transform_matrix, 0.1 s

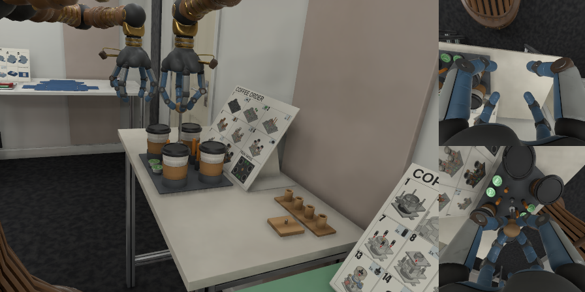R 549 14 227, 0 0 -100, -99 14 0, 32, tips 0 -26 178, 26 0 178, 0 25 178, -26 0 178. L 441 261 208, 0 0 -100, -78 62 0, 93, tips 0 56 179, 56 0 178, 0 -56 179, -56 0 178. Base. Camera 222 -972 453, 41 85 -33, 91 -41 9
right matrix: -0.141 -0.990 0.000 0.549 -0.990 0.141 0.001 0.014 -0.001 0.000 -1.000 0.227; gripper: 0.032; thumb: 0.000 -0.026 0.178; index: 0.026 0.000 0.178; middle: 0.000 0.025 0.178; ring: -0.026 0.000 0.178
left matrix: -0.620 -0.784 -0.001 0.441 -0.784 0.620 -0.003 0.261 0.003 -0.001 -1.000 0.208; gripper: 0.093; thumb: 0.000 0.056 0.179; index: 0.056 0.000 0.178; middle: 0.000 -0.056 0.179; ring: -0.056 0.000 0.178
base: 0.000 0.000 0.000

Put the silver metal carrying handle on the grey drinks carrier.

right matrix: -0.144 -0.990 0.003 0.549 -0.990 0.144 0.006 0.014 -0.006 -0.002 -1.000 0.224; gripper: 0.017; thumb: 0.000 -0.018 0.174; index: 0.015 0.000 0.173; middle: 0.000 0.014 0.173; ring: -0.014 0.000 0.172
left thumb: 0.000 0.057 0.179; middle: 0.000 -0.057 0.178
